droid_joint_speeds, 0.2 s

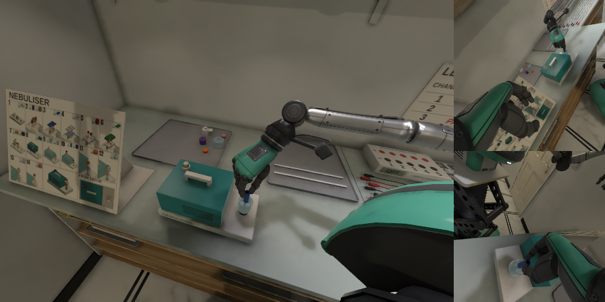R joints 52 95 -50 126 124 -65 -65, 330 -252 947, -2 2 -100, 1 100 2, 3, tips 14 34 124, 16 59 125, 7 45 63, -10 42 56, -22 41 51. L joints 86 43 -36 88 99 -104 -25, 494 194 1178, -2 0 -100, -31 95 1, 38, tips 15 -20 124, 24 -73 125, 6 -73 125, -10 -40 66, -22 -39 59. Torso joints 245. Base. Head -31 33. Camera 131 -45 1308, 65 -43 -63, -50 -86 6

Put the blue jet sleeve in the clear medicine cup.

[-0.02, 0.00, -0.02, 0.00, -0.02, 0.03, -0.02, 1.00, 0.000, 0.000, 0.000, 0.000, 0.000, 0.000, 0.000, 0.000, 0.000, 0.000, 0.000, 0.000, 0.000, 0.000, 0.000, 0.00, 0.00, 0.00, 0.00, 0.00, 0.00, 0.00, 0.60, 0.000, 0.000, 0.000, 0.000, 0.000, 0.000, 0.000, 0.000, 0.000, 0.000, 0.000, 0.000, 0.000, 0.000, 0.000, 0.000, 0.000, 0.000, 0.00, 0.00, 0.00]
